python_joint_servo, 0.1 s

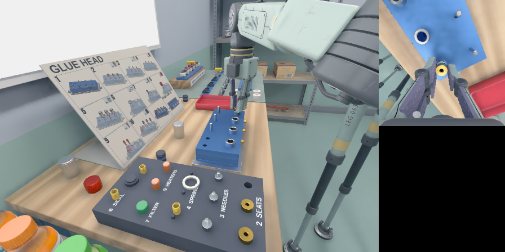R joints -9 109 72 118 -115 -96 -129, 453 -320 45, 0 0 -100, 26 -96 0, 19. Torso joints 587. Base. Camera 828 105 277, -37 -80 -48, -89 45 -6
arm.servo_j([-0.160, 1.895, 1.264, 2.067, -2.002, -1.671, -2.247])
arm.gripper.move(0.019)
torso.move(0.587)
base.move(0.000, 0.000, 0.000)

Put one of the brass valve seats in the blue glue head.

arm.servo_j([-0.160, 1.894, 1.265, 2.067, -2.001, -1.670, -2.247])
arm.gripper.move(0.033)
